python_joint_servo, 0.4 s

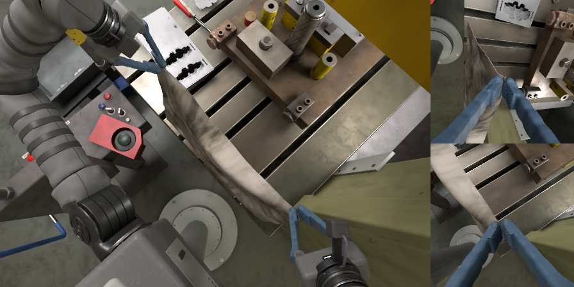R joints 142 44 -96 129 143 -76 -138, 356 -45 402, 31 41 -86, 90 -43 12, 1. L joints 135 85 -87 115 -119 142 -106, 356 417 404, 29 -20 -94, 96 3 29, 1. Camera 258 110 947, 13 14 -98, 74 -68 0
right.servo_j([2.474, 0.772, -1.680, 2.251, 2.488, -1.330, -2.413])
right.gripper.move(0.001)
left.servo_j([2.353, 1.490, -1.513, 2.008, -2.080, 2.481, -1.855])
left.gripper.move(0.001)

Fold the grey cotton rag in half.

right.servo_j([2.515, 0.454, -1.873, 2.162, 2.261, -1.445, -2.196])
right.gripper.move(0.004)
left.servo_j([2.278, 1.421, -1.655, 2.043, -2.139, 2.181, -1.687])
left.gripper.move(0.002)
